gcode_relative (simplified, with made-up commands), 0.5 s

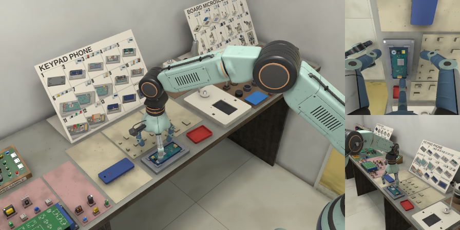R 590 61 64, 0 0 -100, 65 -76 0, 93, tips 0 -59 147, 45 26 147, -46 27 147. Camera 159 778 866, 36 -69 -63, -89 -46 0

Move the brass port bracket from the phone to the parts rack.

G91 G1 X-25.2 Y-43.8 Z-9.0 A0.0 B0.0 C0.0 S57.4
M100 (thumb) 0.0 15.4 -4.0
M100 (index) -9.7 -5.7 -10.7
M100 (middle) 15.2 -8.0 -14.4
